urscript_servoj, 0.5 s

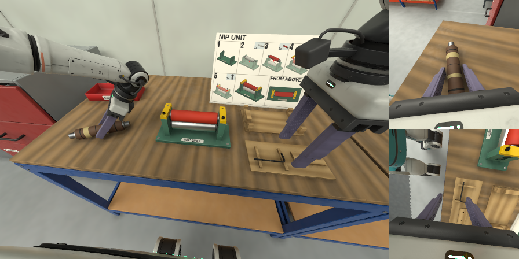R joints 124 51 -96 119 -62 98 -20, 350 -199 134, 0 0 -100, 100 -2 0, 70. L joints 116 28 -138 82 -79 102 154, 460 394 21, -29 64 -71, 91 42 0, 51. Torso joints 205. Base. Head 6 46. Camera 150 8 375, 69 7 -72, 10 -100 0
servoj([2.1556, 0.8825, -1.6738, 2.0745, -1.0751, 1.7026, -0.3479]) # right
rq_move(117) # right
servoj([2.0207, 0.4894, -2.4056, 1.4309, -1.3848, 1.7782, 2.6888]) # left
rq_move(152) # left
set_torso([0.205])
set_base([0.000, 0.000, 0.0000])
set_head([0.0982, 0.7982])

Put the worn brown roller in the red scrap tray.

servoj([2.1566, 0.8851, -1.6731, 2.0772, -1.0747, 1.7028, -0.3474]) # right
servoj([2.0423, 0.4928, -2.4012, 1.4364, -1.3793, 1.7956, 2.6816]) # left
rq_move(206) # left
